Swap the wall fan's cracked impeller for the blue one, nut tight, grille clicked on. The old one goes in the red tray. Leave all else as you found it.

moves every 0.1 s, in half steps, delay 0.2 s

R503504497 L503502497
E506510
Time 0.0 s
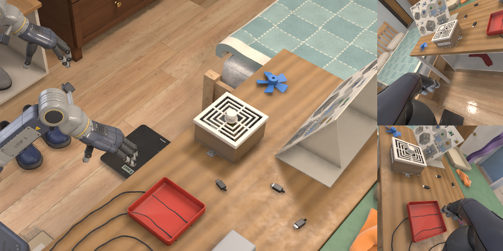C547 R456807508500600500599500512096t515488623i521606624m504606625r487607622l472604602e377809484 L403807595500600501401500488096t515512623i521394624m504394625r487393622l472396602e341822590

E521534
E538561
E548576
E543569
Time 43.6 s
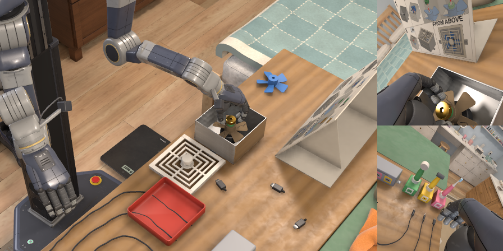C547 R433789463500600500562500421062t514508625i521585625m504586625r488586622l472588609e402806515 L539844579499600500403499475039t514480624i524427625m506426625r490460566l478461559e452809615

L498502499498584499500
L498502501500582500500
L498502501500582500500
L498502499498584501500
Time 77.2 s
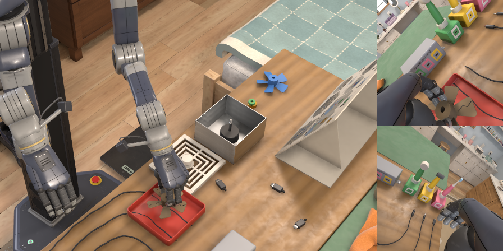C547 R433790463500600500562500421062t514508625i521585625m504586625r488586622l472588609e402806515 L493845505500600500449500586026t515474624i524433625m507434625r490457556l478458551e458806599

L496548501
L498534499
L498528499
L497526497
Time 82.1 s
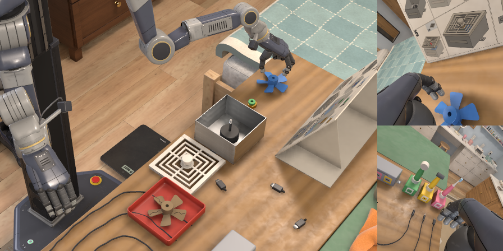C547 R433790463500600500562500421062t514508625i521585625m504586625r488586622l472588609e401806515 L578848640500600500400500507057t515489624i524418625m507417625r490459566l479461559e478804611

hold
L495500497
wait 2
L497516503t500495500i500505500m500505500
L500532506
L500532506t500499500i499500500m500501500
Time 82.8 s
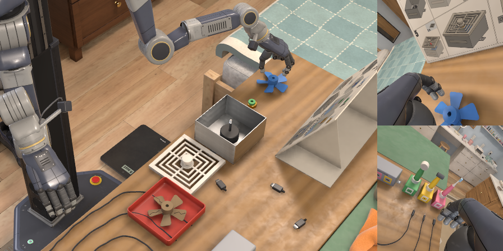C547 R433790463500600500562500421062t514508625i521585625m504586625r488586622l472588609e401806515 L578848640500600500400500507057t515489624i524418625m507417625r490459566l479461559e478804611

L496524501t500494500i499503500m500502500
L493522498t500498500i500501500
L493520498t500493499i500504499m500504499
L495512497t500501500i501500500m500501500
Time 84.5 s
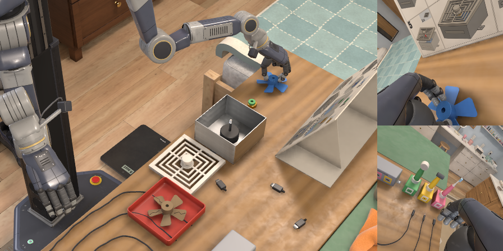C547 R433790463500600500562500421062t514508625i521585625m504586625r488586622l472588609e401806515 L579857641500600500400500507030t515476625i524431625m507432626r490459566l479461559e479804612

L495500497t502482496i499506499m499508498r500500497l500500497
L495492497t501484496i499507498
L495482497m500508497r500500497l501499497
L495480497i499508498r500500497
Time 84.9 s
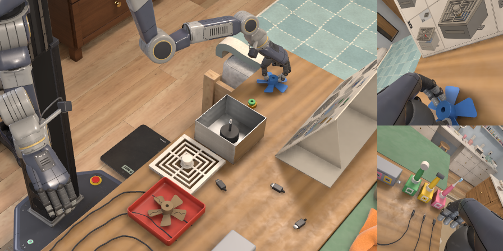C547 R433790463500600500562500421062t514508625i521585625m504586625r488586622l472588609e401806515 L579857641500600500400500507028t515474624i523432625m506432625r490459564l479461558e479804612

L495482497m500508497l501499498
L495490497r500499497l500500498
L495496497
Li499507498r500499497l500500498
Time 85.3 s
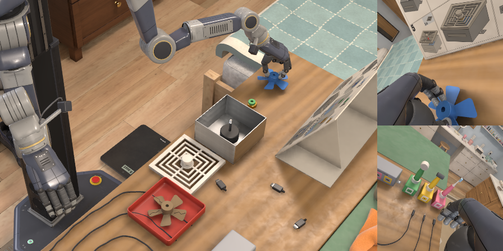C547 R433790463500600500562500421062t514508625i521585625m504586625r488586622l472588609e401806515 L579853641500600500400500507027t515474624i524432625m506433625r490459561l479460555e479804612

hold
L493494496
L491466492r500499498l500499499
L487438483500502500500
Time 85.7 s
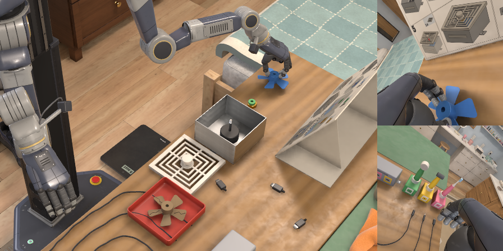C547 R433790463500600500561500421062t514508625i521585625m504586625r488586622l472588609e401806515 L579853641500600500400500507027t515474624i524432625m506433625r490458557l478460552e479804612

L475426466500506500500
L462432449500508500500t501485496m500508497
L453446431501510502500t501483495i499509498m500509497r500499500
L447462420501512502500t501481495i499510498m500510497
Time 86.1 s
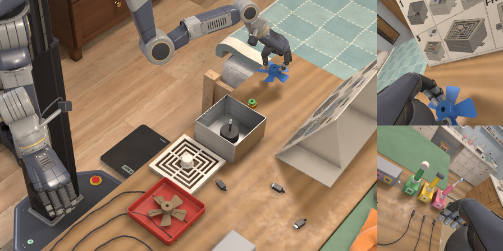C547 R433790463500600500562500421062t514508625i521585625m504586625r488586622l472588609e401806515 L577841638500600500400500509027t515474624i524432625m506433625r490458556l478459551e477804611

L444476416501512502500t502480494m500511496
L444488414501512502500
L443496412500514500500i498510497
L443498412500514500500
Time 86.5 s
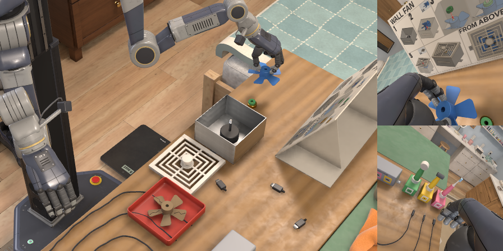C547 R433790463500600500561500421062t514508625i521585625m504586625r488586622l472588609e401806515 L566831622500600500402500517026t515474624i524432625m506433625r490457556l478459551e467807611

L443500412499514502500
L441502411499514502500
L443502411500512500500
L444504414500512500500
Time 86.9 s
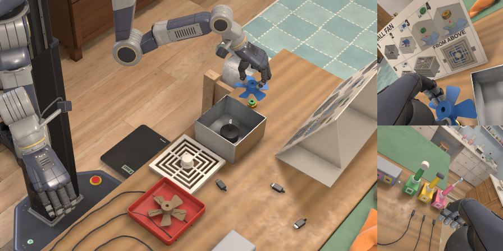C547 R433790463500600500561500421062t514508625i521585625m504586625r488586622l472588609e402806515 L554830603500600500404500528026t515474624i524433625m506433625r490457556l478459551e456809616

L447508420501512502500
L454512430501510502500
L471522457501508502500
L484528482
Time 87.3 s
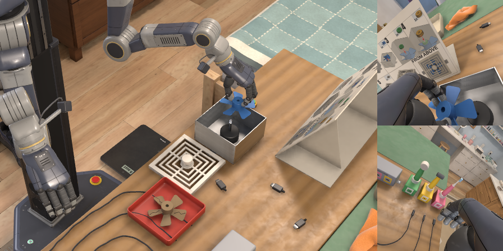C547 R433790463500600500561500421062t514508625i521585625m504586625r488586622l472588609e402806515 L543831585501600500407500536026t515474624i524433625m506433625r490457556l478459551e451810621

L494518493
hold
hold
hold
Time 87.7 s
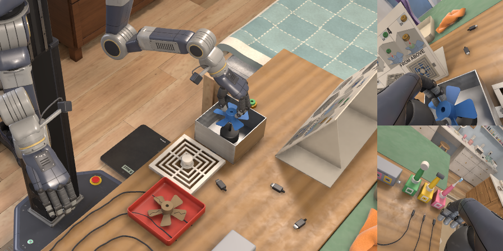C547 R433790463500600500562500421062t514508625i521585625m504586625r488586622l472588609e402806515 L539835579500600501408500540026t515474624i524433625m506433625r490457556l478459551e450810623

L495502497
L495504497
L495506497
L495508497
L495510497
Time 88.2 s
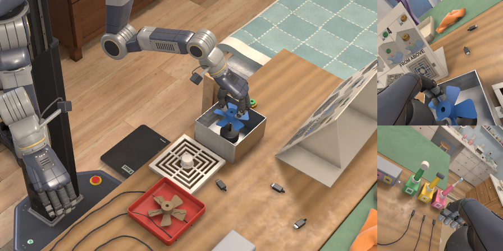C547 R433790463500600500562500421062t514508625i521585625m504586625r488586622l472588609e402806515 L539836579500600500408500540026t515474624i524433625m506433625r490457556l478459551e450810623

L496510499
L496510499
L495510497
L495506497
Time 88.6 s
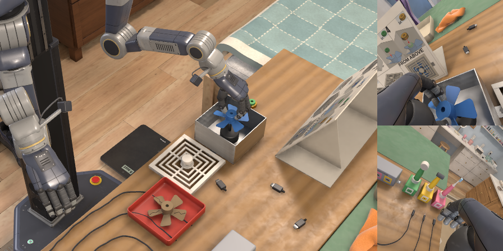C547 R433790463500600500562500421062t514508625i521585625m504586625r488586622l472588609e402806515 L539837579500600500408500540026t515474624i524432625m506433625r490457556l478459551e449810624

hold
hold
L495518497
L495536497
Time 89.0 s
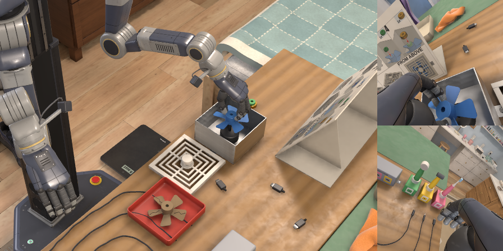C547 R433790463500600500562500421062t514508625i521585625m504586625r488586622l472588609e402806515 L539838579500600500408500540026t515474624i524432625m506433625r490457556l478459551e449810624

L495542497
L496550499
L496536499
L493522498
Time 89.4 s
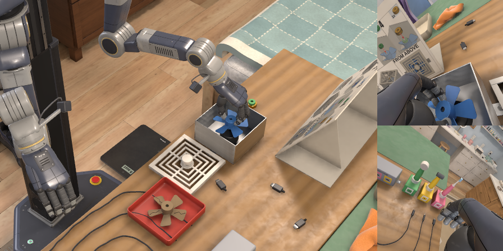C547 R433790463500600500561500421062t514508625i521585625m504586625r488586622l472588609e401806515 L539845579500600500408500540026t515474624i524433625m506434625r490457556l478459551e448809625

L493512498
hold
hold
hold
